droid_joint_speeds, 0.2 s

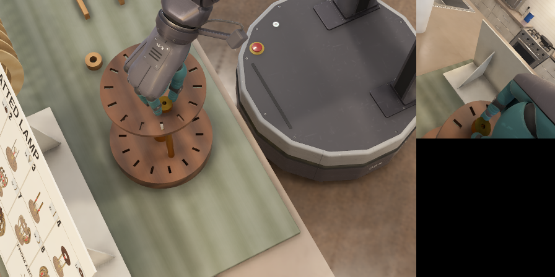R joints -27 108 155 -2 -73 7, 680 328 1179, -4 2 -100, 94 34 -3, 1, tips 15 32 122, 15 65 123, 7 32 70, -8 28 64, -17 31 56. Torso joints 680. Base. Camera 835 809 2163, -17 -37 -91, -90 44 -1

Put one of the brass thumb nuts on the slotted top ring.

[0.00, -0.02, -0.002, 0.00, 0.02, 0.00, 1.00, 0.000, 0.000, 0.000, 0.000, 0.000, 0.000, 0.000, 0.000, 0.000, 0.000, 0.000, 0.000, 0.000, 0.000, 0.000, 0.000, 0.000, 0.000, 0.00]
